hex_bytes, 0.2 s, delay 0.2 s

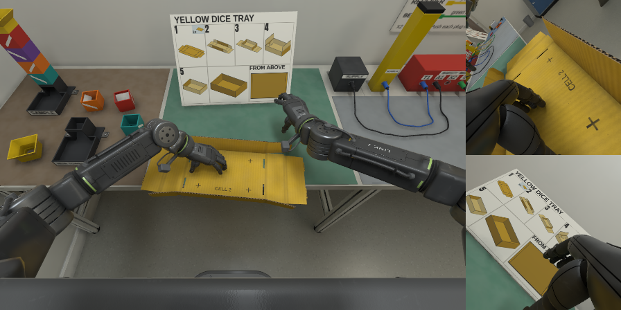R 150 511 473, -16 83 54, -23 -56 80, 81, tips 15 -10 103, 17 88 105, 3 90 105, -10 89 102, -24 87 86. L -80 610 331, 1 100 1, -100 1 1, 81, tips 13 11 103, 17 -80 106, 3 -90 105, -11 -90 102, -24 -88 86. Base. Head 0 57. Camera 1424, 0 84 54, 100 0 0

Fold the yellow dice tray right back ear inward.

7FB73F8E77E680A7E600080080080080080080080080080080080080080080080080080080080080080001A800800800800800800800800800800800800800800800800800800800800
